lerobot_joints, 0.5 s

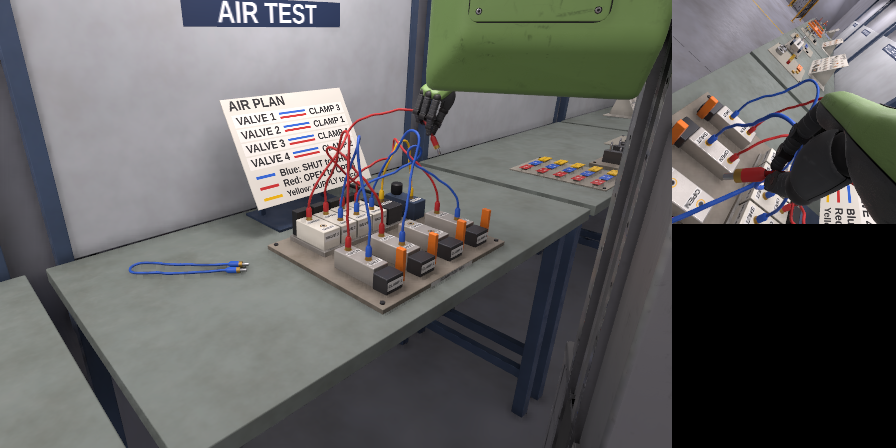R joints -59 92 42 87 31, 253 -620 1141, 21 9 -97, 34 93 16, 0, tips 20 38 125, 21 57 125, 6 32 90, -11 41 109. Torso joints 932. Base. Camera 38 475 1361, 35 -85 -39, -92 -39 0
{"j1.pos": -59.3, "j2.pos": 92.2, "j3.pos": 42.0, "j4.pos": 87.0, "j5.pos": 31.1, "grip.pos": 0, "thumb_x.pos": 20.1, "thumb_y.pos": 38.2, "thumb_z.pos": 124.5, "index_x.pos": 21.3, "index_y.pos": 56.5, "index_z.pos": 125.2, "middle_x.pos": 5.6, "middle_y.pos": 32.4, "middle_z.pos": 89.9, "ring_x.pos": -10.5, "ring_y.pos": 41.0, "ring_z.pos": 109.1, "t1.pos": 931.9, "forward.pos": 0.0, "left.pos": 0.0, "turn_left.pos": 0.0}

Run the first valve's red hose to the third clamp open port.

{"j1.pos": -59.2, "j2.pos": 89.2, "j3.pos": 44.2, "j4.pos": 84.5, "j5.pos": 21.5, "grip.pos": 0, "thumb_x.pos": 20.1, "thumb_y.pos": 45.0, "thumb_z.pos": 122.7, "index_x.pos": 20.7, "index_y.pos": 49.3, "index_z.pos": 122.4, "middle_x.pos": 5.6, "middle_y.pos": 33.2, "middle_z.pos": 91.3, "ring_x.pos": -10.4, "ring_y.pos": 40.1, "ring_z.pos": 109.1, "t1.pos": 931.9, "forward.pos": 0.0, "left.pos": 0.0, "turn_left.pos": 0.0}
